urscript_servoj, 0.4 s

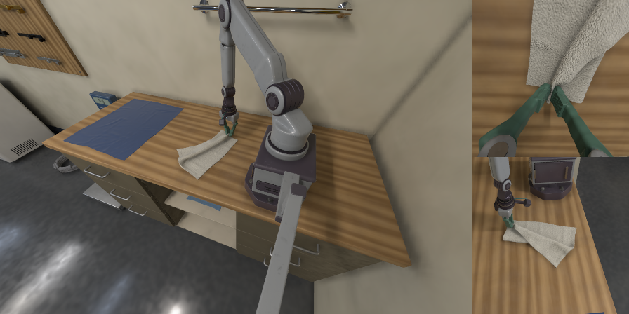R joints 39 55 122 5 2 -119, 271 -216 921, 1 0 -100, 96 -26 1, 3. Camera 26 385 1426, 23 -65 -73, -94 -33 0
servoj([0.6748, 0.9648, 2.1354, 0.0921, 0.0369, -2.0710])
rq_move(247)

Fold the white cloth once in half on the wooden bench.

servoj([0.6749, 0.9959, 2.1281, 0.1254, 0.0130, -2.1087])
rq_move(255)
